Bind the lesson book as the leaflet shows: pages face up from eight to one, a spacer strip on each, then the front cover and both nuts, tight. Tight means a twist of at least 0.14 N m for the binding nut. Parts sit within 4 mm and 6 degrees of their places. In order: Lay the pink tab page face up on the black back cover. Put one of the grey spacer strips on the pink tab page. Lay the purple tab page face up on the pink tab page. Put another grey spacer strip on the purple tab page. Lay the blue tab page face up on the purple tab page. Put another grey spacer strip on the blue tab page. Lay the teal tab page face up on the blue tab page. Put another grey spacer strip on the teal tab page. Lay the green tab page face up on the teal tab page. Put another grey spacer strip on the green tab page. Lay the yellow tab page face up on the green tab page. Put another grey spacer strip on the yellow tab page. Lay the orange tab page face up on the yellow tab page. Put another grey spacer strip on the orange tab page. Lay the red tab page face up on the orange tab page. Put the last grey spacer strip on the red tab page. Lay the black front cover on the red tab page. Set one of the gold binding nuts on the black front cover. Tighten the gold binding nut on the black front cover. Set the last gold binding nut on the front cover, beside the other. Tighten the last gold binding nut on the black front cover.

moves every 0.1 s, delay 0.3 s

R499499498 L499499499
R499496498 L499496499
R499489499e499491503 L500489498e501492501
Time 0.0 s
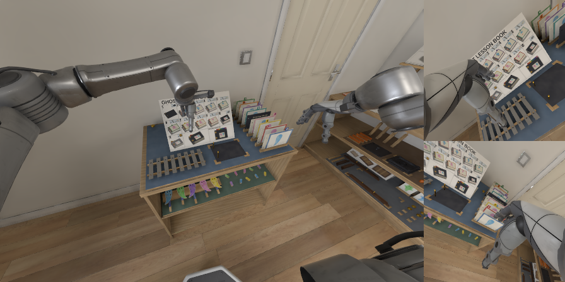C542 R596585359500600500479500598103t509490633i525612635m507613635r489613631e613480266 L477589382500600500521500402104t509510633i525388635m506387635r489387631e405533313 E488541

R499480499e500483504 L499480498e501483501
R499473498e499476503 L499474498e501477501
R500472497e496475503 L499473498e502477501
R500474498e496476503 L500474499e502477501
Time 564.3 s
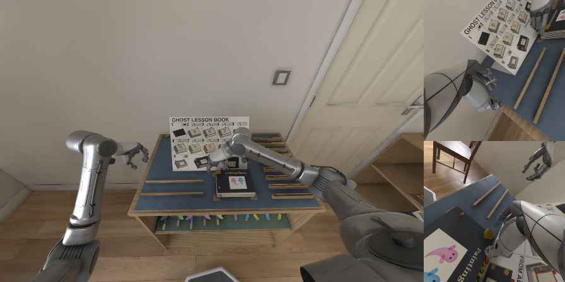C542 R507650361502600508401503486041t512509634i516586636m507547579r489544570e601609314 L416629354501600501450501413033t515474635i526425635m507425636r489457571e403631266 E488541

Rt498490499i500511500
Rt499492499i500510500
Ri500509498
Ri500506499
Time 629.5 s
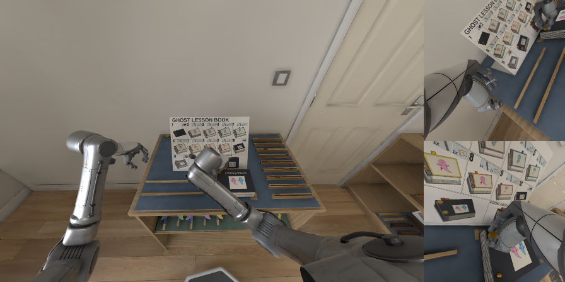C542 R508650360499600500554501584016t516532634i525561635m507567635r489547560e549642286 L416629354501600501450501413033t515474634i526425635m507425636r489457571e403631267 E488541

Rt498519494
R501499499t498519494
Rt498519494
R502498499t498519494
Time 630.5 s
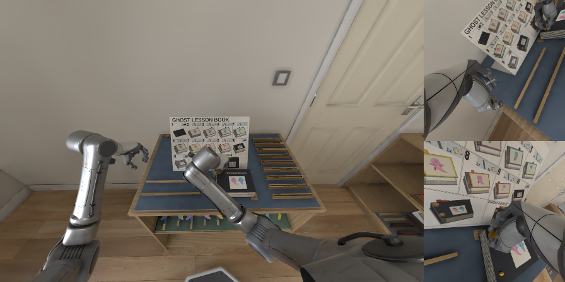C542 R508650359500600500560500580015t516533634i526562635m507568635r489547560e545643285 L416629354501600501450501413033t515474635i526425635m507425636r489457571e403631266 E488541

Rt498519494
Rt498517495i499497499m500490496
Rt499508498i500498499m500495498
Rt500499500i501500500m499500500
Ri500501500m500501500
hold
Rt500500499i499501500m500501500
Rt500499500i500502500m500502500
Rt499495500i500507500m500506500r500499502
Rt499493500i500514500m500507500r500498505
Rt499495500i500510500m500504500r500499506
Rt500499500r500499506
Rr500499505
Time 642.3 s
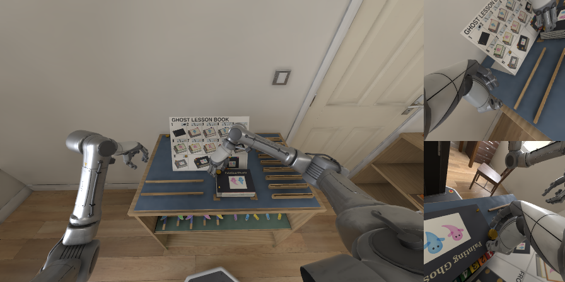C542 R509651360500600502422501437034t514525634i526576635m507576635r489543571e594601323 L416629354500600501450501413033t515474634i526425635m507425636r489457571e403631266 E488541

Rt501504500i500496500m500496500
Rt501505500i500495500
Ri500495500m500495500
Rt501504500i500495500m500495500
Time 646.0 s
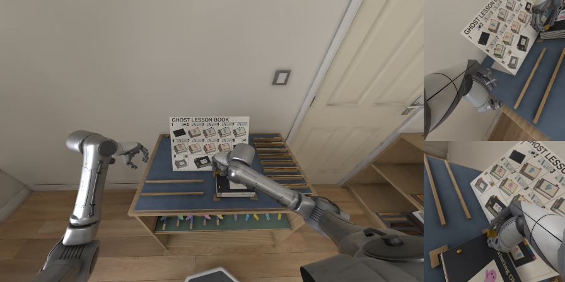C542 R509650359500600500441500581017t516533634i527566635m507567635r489547560e595630295 L416629354501600501450501413033t515474634i526425635m507425636r489457571e403631267 E488541

R501499500500529499500t500518494
R501500499500529499500t500518494
R501500499500529499500t500519495
R501500499500529499500t500519495
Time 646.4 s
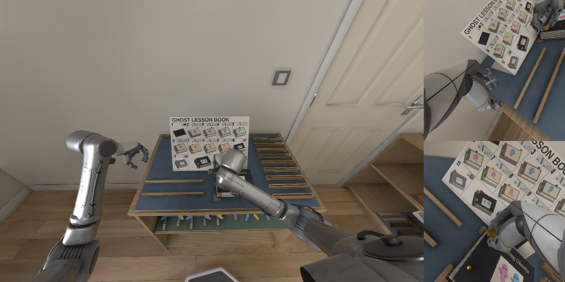C542 R509650359499600500480499598017t516533634i526566635m507567635r489547560e582637291 L416629354501600501450501413033t515474634i526425635m507425636r489457571e403631267 E488541

R501499499500494500500t500519494
Rt500519494
Rt500519494
Rt500519494
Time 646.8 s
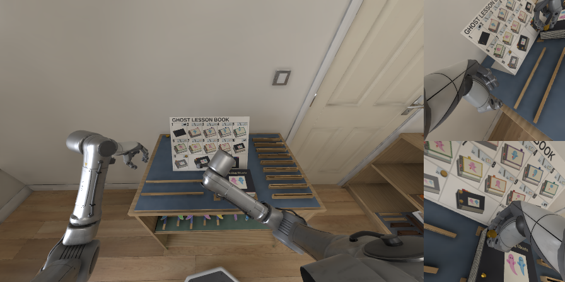C542 R509650359499600500515500599018t516532634i526566635m507567635r489547560e568641289 L416629354501600501450501413033t515474634i526425635m507425636r489457571e403631267 E488541

Rt500519494
R501500499500500500500t500519494
R501499499500503500500t500519494
R500499499500505500500t500519494e495499503
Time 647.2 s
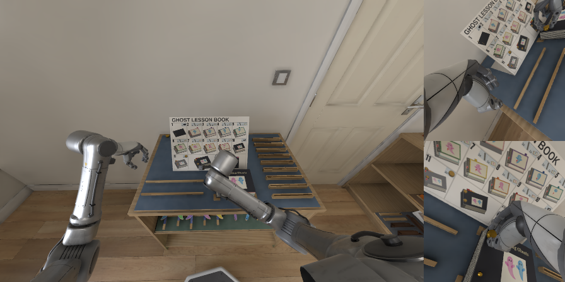C542 R509650359499600500505500600017t516533634i526566635m507567635r489547560e572640289 L416629354501600501450501413033t515474634i526425635m507425636r489457571e403631267 E488541

R500499499500507500500t499518494
R501499499500509500500t499519494
R501499499500510500500t499517495i499492498m500492497
R501499499500509500500t499514495i499493497
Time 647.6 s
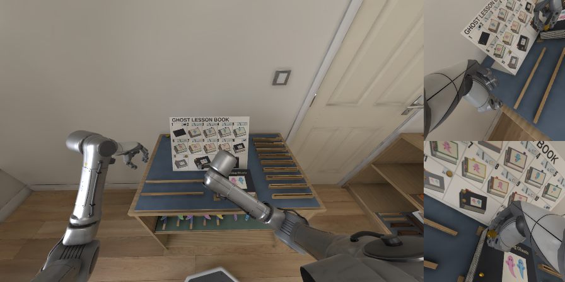C542 R509650359499600500510500600017t516533634i526566635m507567635r489547560e571640289 L416629354501600501450501413033t515474634i526425635m507425636r489457571e403631267 E488541

R501500499500509500500t499516495i498492498
R501500499500510500500t499518494i498492497m499490496
R501499499500510500500t499518494
R501499499500510500500t499518494
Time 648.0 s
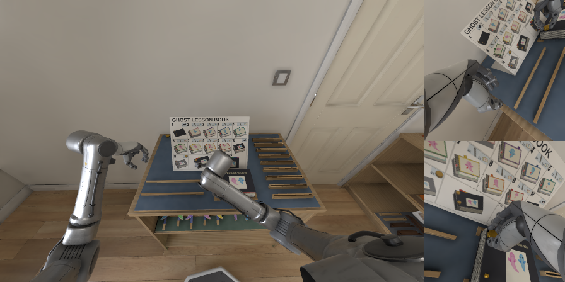C542 R509650358499600500523500597017t516533634i526565635m507568635r489547560e567641289 L416629354501600501450501413033t515474634i526425635m507425636r489457571e403631266 E488541

R501499499500510500500t499518494
R501499499500510500500t499518494
R501499499500509500500t499518494
R501499499500507500500t499518494
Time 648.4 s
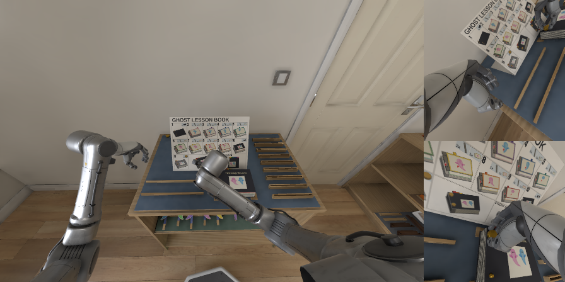C542 R508650359499600500536500593017t516533634i526565635m507568635r489547560e562641289 L416629354501600501450501413033t515474634i526425635m507425636r489457571e403631266 E488541

Rt499518494
R501499499500502499500t499518495
Rt499518494
Rt499518494
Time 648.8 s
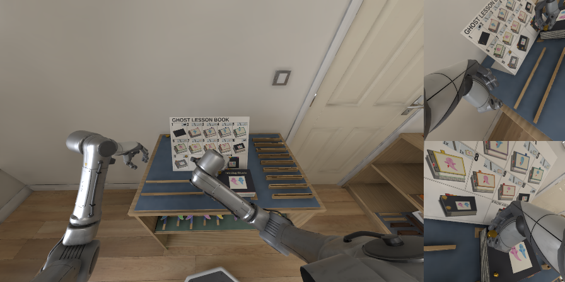C542 R508650359498600501546500589017t516533634i526565635m507568635r489547560e558642288 L416629354501600501450501413033t515474635i526425635m507425636r489457571e403631266 E488541

Rt499513496i498495498m500493497
Rt500504499i500499499m500498499
Rt500499500i500501500m500501500
hold
Ri500501500
R501500499t500499500m500501500
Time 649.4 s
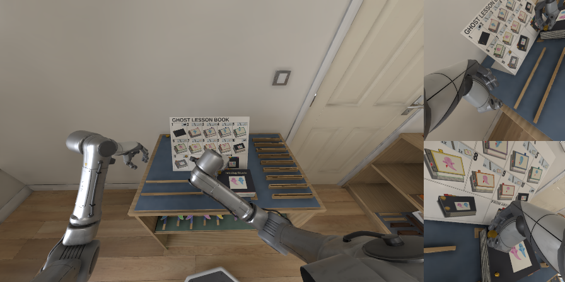C542 R508650359500600501548500588019t515532634i527566635m507569635r489547560e557641289 L416629354501600501450501413033t515474634i526425635m507425636r489457571e403631266 E488541

Rt500497500i500503500m500503500
Rt499493500i500509500m500507500r500498503
Rt499495500i499509500m500505500r500497507
Ri499505500r500497507
R501499499500498501500r500499506
R501499499500491500500r500500504e512499503
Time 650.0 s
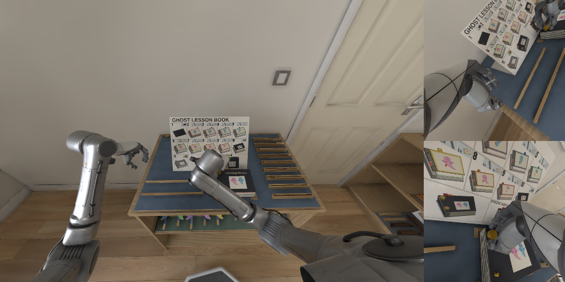C542 R508650359499600500548500588028t515528634i527571635m507573635r489546561e557642289 L416629354501600501450501413033t515474634i526425635m507425636r489457571e403631267 E488541

R501499500500483500500
R501499500500473500500r500500502
R501499500500465501500e542494503
R501499499501461501500
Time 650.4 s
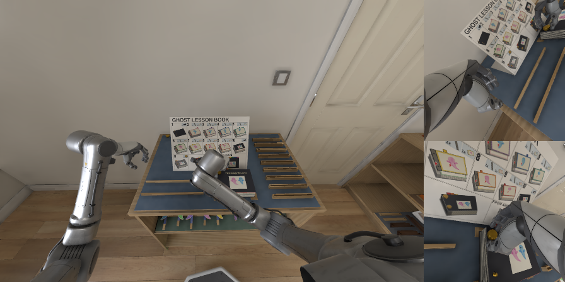C542 R508650359500600500541500591034t514525634i526576635m507576635r489543570e559641289 L416629354501600501450501413033t515474635i526425635m507425636r489457571e403631267 E488541

R502499499501461501500
R502499499500460501500
R501498499500464501500
R501498500501478501500
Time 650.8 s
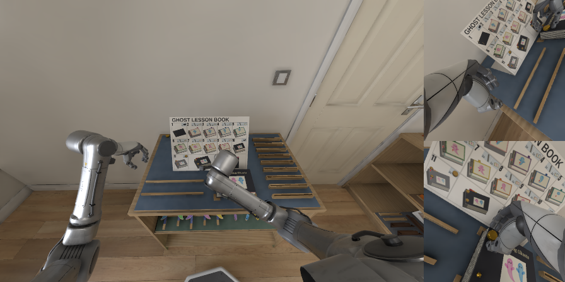C542 R508650359500600500501500600034t514525634i526576635m507576635r489543571e574639290 L416629354501600501450501413033t515474634i526425635m507425636r489457571e403631267 E488541

R500498500500491501500
R500499499500498501500
Rt500502500m500498500
Rt501505500i500497501m500495500
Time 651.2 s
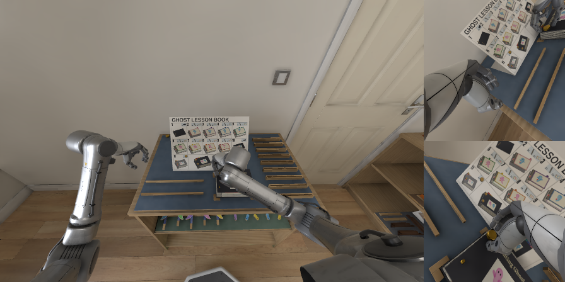C542 R509650359500600501455499589034t514525634i526576635m507576635r489543571e588634293 L416629354501600501450501413033t515474634i526425635m507425636r489457571e403631266 E488541

Rm500495500
Rt501504500i500496500m500495500
R500499499t501504500i500494500m500495500
Rt500499500i500494500m500495500
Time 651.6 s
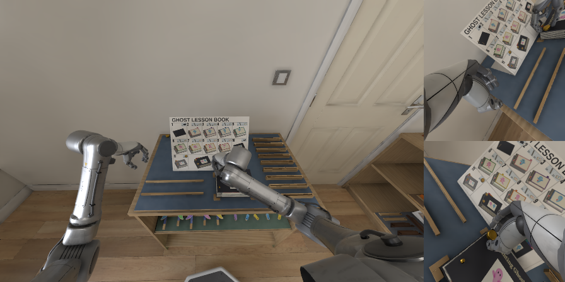C542 R509650359499600501455499589029t515528634i526574636m507572636r489543571e589633293 L416629354501600501450501413033t515474634i526425635m507425636r489457571e403631267 E488541

Ri500494500m500494500
Ri500494500m500499500
Rt500502500i500498499m500498499
Rt501510498i499496498m500495497r500500498
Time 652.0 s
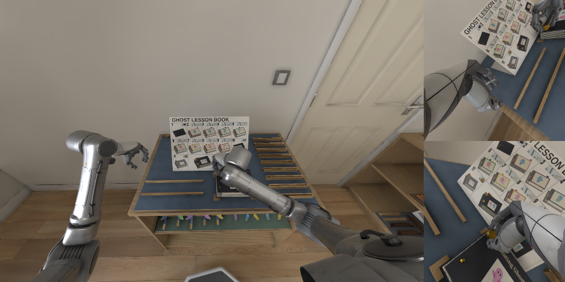C542 R509650359499600501455499589022t515529634i526568636m507567636r489543571e589634293 L416629354501600501450501413033t515474634i526425635m507425636r489457571e403631267 E488541

Rt501517496i498493497m499492496r500500497
Rt501514497r500500497
Rt501513497i499492498m499492497r500500497
R500499499500501500500t501516495i499491497m500491496r500500497
R500499499500503500500t501518494i498490496m500490496r500500497e499499502
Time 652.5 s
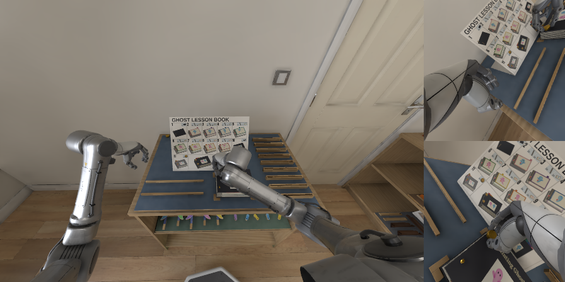C542 R509650359499600501455499589019t515531634i526566635m507566635r489543570e589634292 L416629354501600501450501413033t515474634i526425635m507425636r489457571e403631266 E488541

R500499499500505500500t501519494r500500497
R500499499500506500500t501519494i498490497r500501497
R500499499500506500500t501519494r500501497
R500499499500506500500t501519494
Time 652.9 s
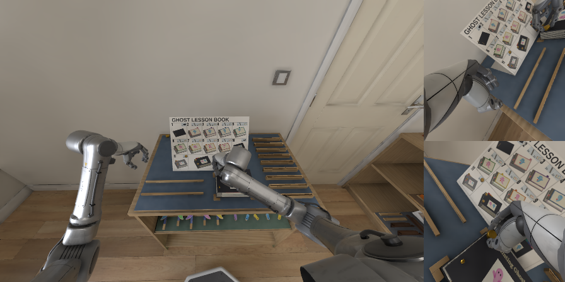C542 R509650359499600500456499590018t515531634i526565635m507566635r489543566e589633293 L416629354501600501450501413033t515474634i526425635m507425636r489457571e403631266 E488541

R501499499500507500500t501519494r500501498
R501499499500507500500t501519495m500489496
R500499499500506500500t501519495r500501499
R500499499500506500500t500519495r500502499
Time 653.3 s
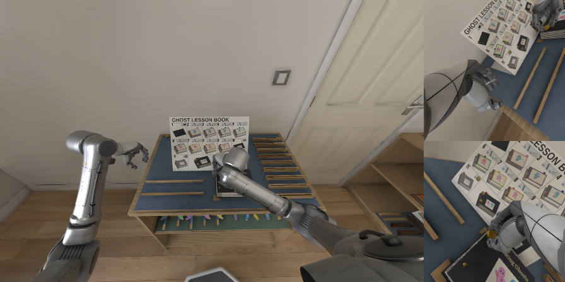C542 R509650359499600500463499593018t515531634i526565635m507566635r489544562e587635292 L416629354501600501450501413033t515474635i526425635m507425636r489457571e403631267 E488541

R500499499500506500500t500519494
R500499499500506500500t500519494i498491497
R500499499500506500500t500519494
R500499499500506500500t500519494
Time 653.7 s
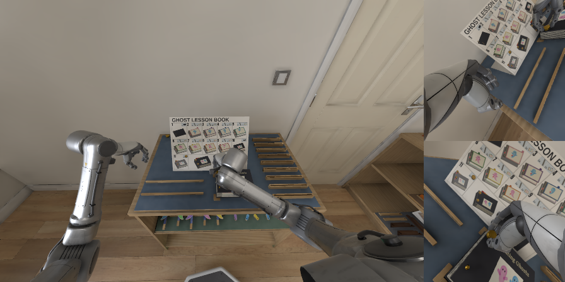C542 R509650359499600500472499596018t515531634i526565635m507565636r489546560e584636291 L416629354501600501450501413033t515474634i526425635m507425636r489457571e403631266 E488541

R500499499500507499500t500519494
R501499499500507499500t500519494
R501499499500506500500t500519494
R501500499500506500500t500519494
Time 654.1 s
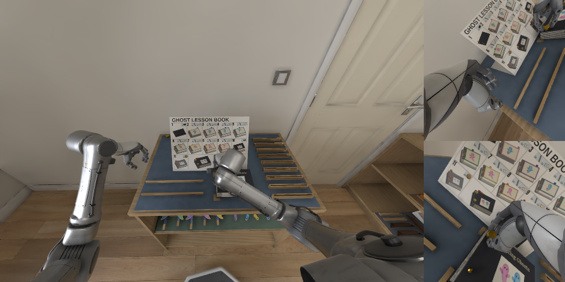C542 R509650359499600500480500598017t515531634i526564635m507566636r489547560e581637291 L416629354501600501450501413033t515474634i526425635m507425636r489457571e403631266 E488541

R500500499500507500500t500519494
R500499499500507500500t500519494
R500499499500506500500t500519494
R501499499500506500500t500519494
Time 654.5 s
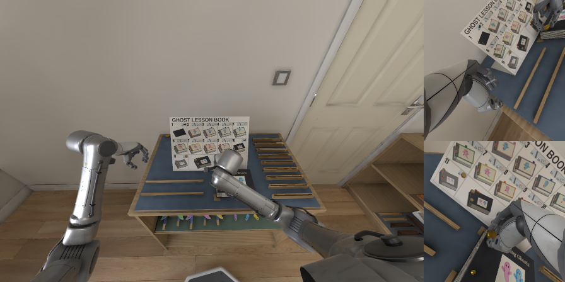C542 R509650359499600500489500599017t515531634i526564635m508566636r489547560e578638290 L416629354501600501450501413033t515474634i526425635m507425636r489457571e403631267 E488541

R501499499500506500500t500519494
R501499499500505500500t500519494
R500499499500504500500t500519494i499492497
Rt500519494
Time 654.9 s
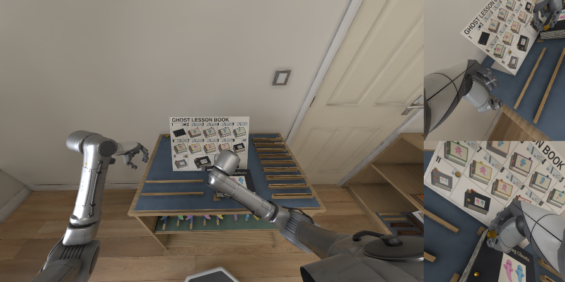C542 R509650359499600500497500600017t515531634i526564635m508566636r489547560e575639290 L416629354501600501450501413033t515474634i526425635m507425636r489457571e403631266 E488541

R501499499500502500500t500519494i498493498
R501499499500502500500t500519494m498488495
R501499499500503500500t500519494
Rt500519494
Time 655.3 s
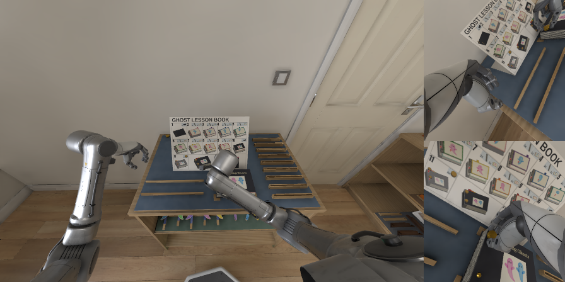C542 R509650359499600500502500600017t515531634i527563635m508566636r489547560e573640290 L416629354501600501450501413033t515474634i526425635m507425636r489457571e403631267 E488541

Rt500519494
Rt500519494
Rt500519494
Rt499519494
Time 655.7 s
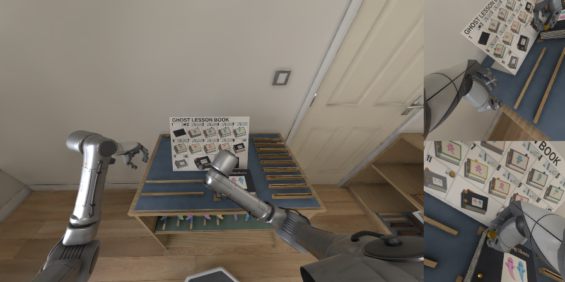C542 R509650359499600500505500600017t515531634i526564635m506566636r489547560e573640290 L416629354501600501450501413033t515474634i526425635m507425636r489457571e403631267 E488541

R501500499500503500500t499519494
R501500499500505500500t499519493m500488494
R502499499500507500500t499519494
R502499499500507500500t499519494
R502499499500506500500t499519494
R502499498500506499500t499519494i499494498
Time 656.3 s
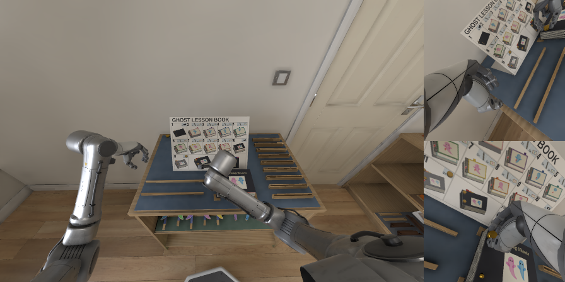C542 R508650359499600500508500600017t515532634i526563635m506566636r489547560e572640289 L416629354501600501450501413033t515474634i526425635m507425636r489457571e403631267 E488541

Rt498518494
Rt498518494
Rt498518495m500486494
Rt498518495
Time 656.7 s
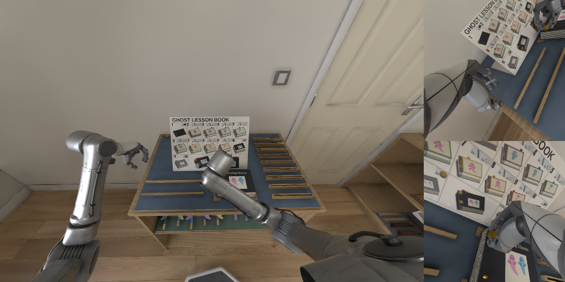C542 R508650359499600500518500598016t516532634i526563635m506567636r489547560e569641289 L416629354501600501450501413033t515474634i526425635m507425636r489457571e403631266 E488541

Rt499522493i498492497m499484493
Rt500529489i498489496m498481491
Rt500530488m498481490
Rt500530488m499480490
Rt500529488i497490496
Rt499529488
Rt499529488
Rt499529488
Rt499529488
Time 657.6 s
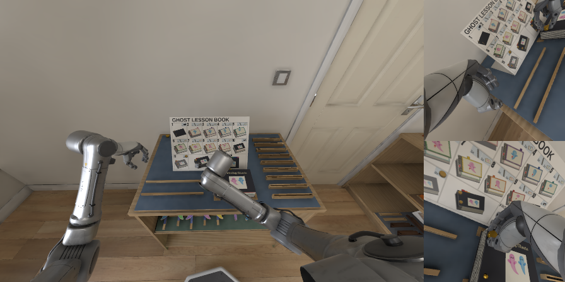C542 R508650359499600500518500598015t516533634i526562635m507567636r489547560e568641289 L416629354501600501450501413033t515474634i526425635m507425636r489457571e403631266 E488541

R503499499500501500500t499529489
R503499499500503500500t499529489
R502500499500504500500t499529488
R502500499500505500500t499529488e497499503
R503499499500505500500t499529488
R503499499500505500500t499529488
R503499499499506500500t499529488
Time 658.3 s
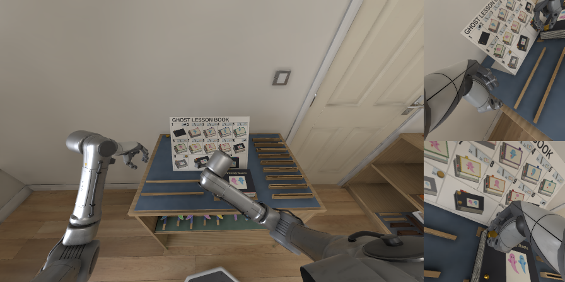C542 R508650359499600501521500598015t516533634i526562635m508567636r489547560e567641289 L416629354501600501450501413033t515474634i526425635m507425636r489457571e403631266 E488541

R502499499499506500500t499530488
R502499499500505500500t499529489
R503499499500504500500t499529489
R503499498500503500500t499529489i498491497
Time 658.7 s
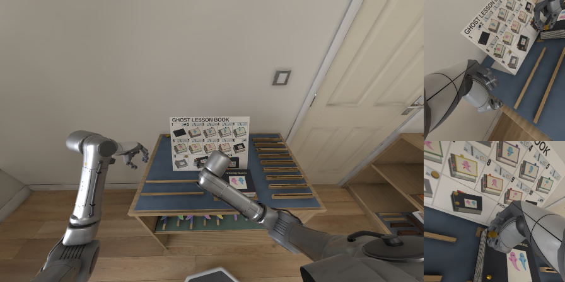C542 R508650359499600500527500596016t516533633i526562635m508567636r489547560e566641289 L416629354501600501450501413033t515474634i526425635m507425636r489457571e403631266 E488541

R503499499500503500500t499530489
Rt499529488
R502499499500503500500t499530488
R502499499500503500500t499530488
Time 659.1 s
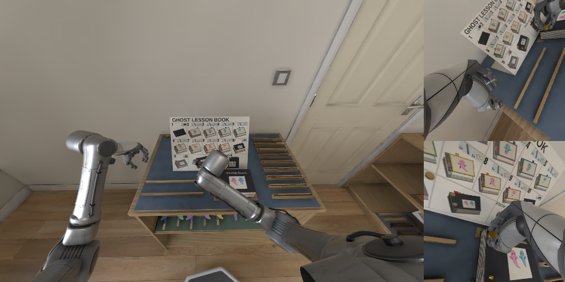C542 R508650359499600500532500595016t516533633i526562635m508567636r489547560e564641289 L416629354501600501450501413033t515474634i526425635m507425636r489457571e403631266 E488541

R502499499500504500500t499530488m498479489
R502499499500504500500t499530488i497492496
Rt499530488
Rt499530489i498492497
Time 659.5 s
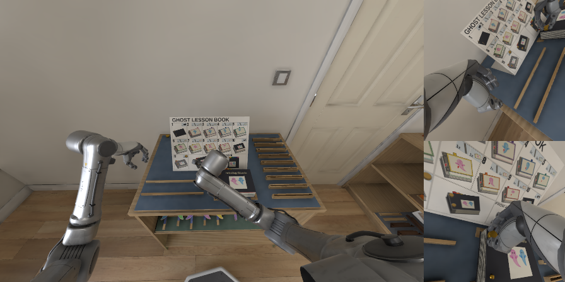C542 R508650359499600501534500594016t516533633i526562635m508567636r489547560e563641289 L416629354501600501450501413033t515474634i526425635m507425636r489457571e403631266 E488541

Rt499530488
Rt499530488
R502499498500502500500t500530488i497493497
R502499498500503500500t500530488
R502499499499504500500t500530488m494478489
R502499499499505500500t500530489i498491497
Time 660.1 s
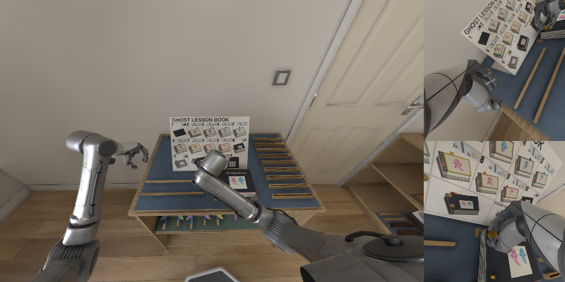C542 R508650359499600501537500593016t516532634i527562635m511567636r489547560e562641289 L416629354501600501450501413033t515474635i526425635m507425636r489457571e403631266 E488541

R502499499500505500500t500530488
R502499499500505500500t500530488m503483491
R501499499500505500500t499529488i497489496
R501499500500505500500t499529488i496487495m504485492
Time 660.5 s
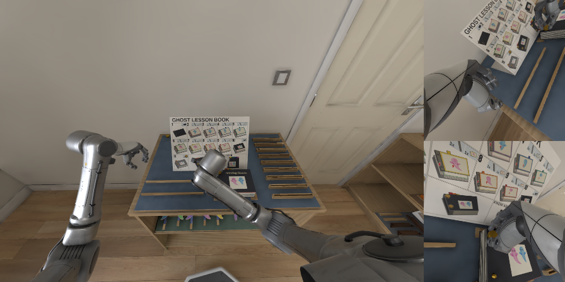C542 R508650359499600500541500591015t516533633i526563635m504566635r489547560e560641289 L416629354501600501450501413033t515474634i526425635m507425636r489457571e403631266 E488541

R500499500500504500500t499528489
Rt499529489
Rt499529488
Rt499530488
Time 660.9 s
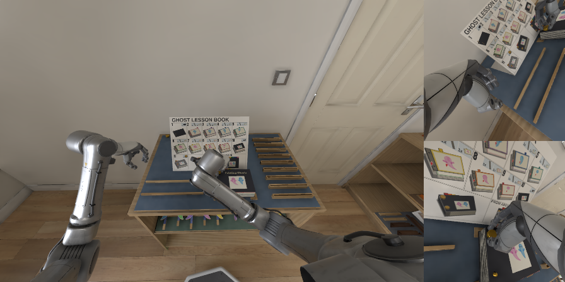C542 R509650359499600500547500588015t516533633i527565636m505563634r489547560e558641289 L416629354501600501450501413033t515474634i526425635m507425636r489457571e403631267 E488541

Rt499530488
Rt499530488
Rt499530488
Rt499530488
Rt499530488
Rt499530488
Rt499530488
Rt499530488m498484492
Rt498530488
Rt498530488
Rt498529488
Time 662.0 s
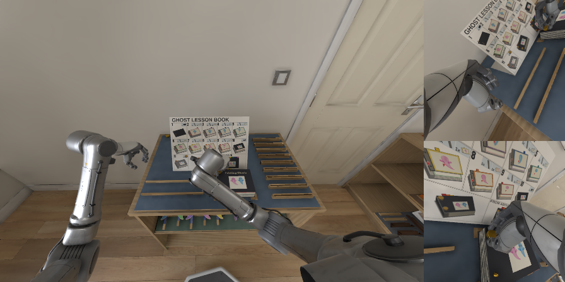C542 R509650359499600500549500587016t516532634i526565635m507564635r489547560e557641289 L416629354501600501450501413033t515474634i526425635m507425636r489457571e403631267 E488541

Rt498529488
Rt498529488
Rt498529489
Rt498529489i497486495
Rt497529489
Rt498525491i498488496m501487494
Rt498511497i499495499m501494498
Rt500500499i499500500m499500500
Rt500499500i499501500m499500500
Rm500500499
Ri500501500m501501500
Rt500499500i500502500m500502500
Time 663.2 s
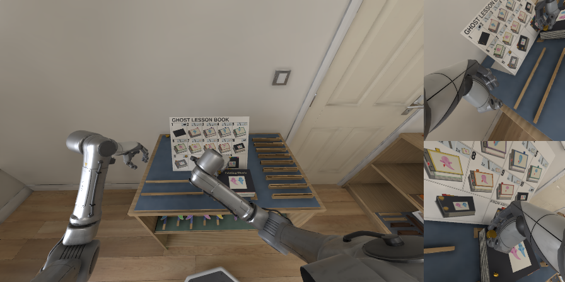C542 R508650359499600500549500587017t515531634i527566636m505565635r489547560e557641289 L416629354501600501450501413033t515474634i526425635m507425636r489457571e403631267 E488541

Rt499495500i500508500m500507500r500499502
Rt499493500i500509500m501510500r500497506
Rt499496500m502508500r500497507
Rt500499500m502503500r500498507
Ri499500499r500499505
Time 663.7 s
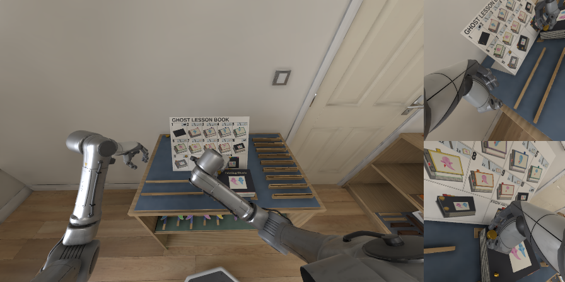C542 R508650359499600500549500587024t515529634i526570636m504569635r489547561e557641289 L416629354501600501450501413033t515474634i526425635m507425636r489457571e403631267 E488541

hold
R501500499500494500500r500500502
R501501498500486500500
R502501499501470500500e538497502
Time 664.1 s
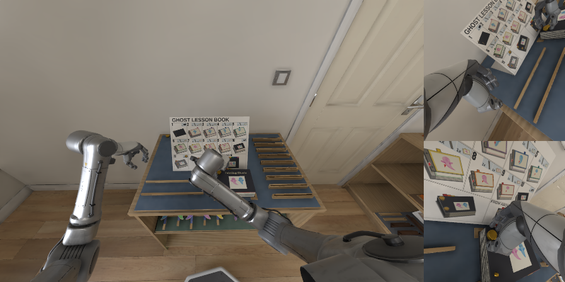C542 R508650359499600500549500587035t514525634i526576636m506576635r489543569e557641289 L416629354501600501450501413033t515474634i526425635m507425636r489457571e403631267 E488541

R501500499501455500500
R502499499501446500500t500501500
R502499499500444501500e565477510
R501499499500444501500
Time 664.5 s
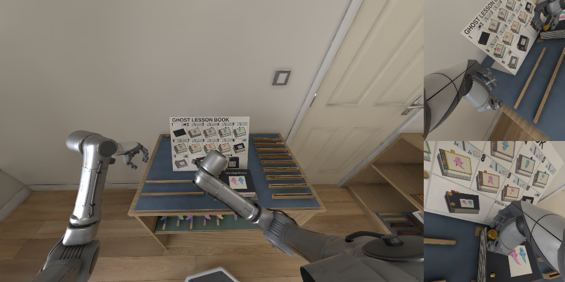C542 R509651359500600500530500595035t514525634i525576635m507576635r489543571e565641289 L416629354501600501450501413033t515474634i526425635m507425636r489457571e403631267 E488541

R501498499500444501500
R501498499500443502500
R501498500500445502500
R501498501500462502500t500503500i500497500m500496500
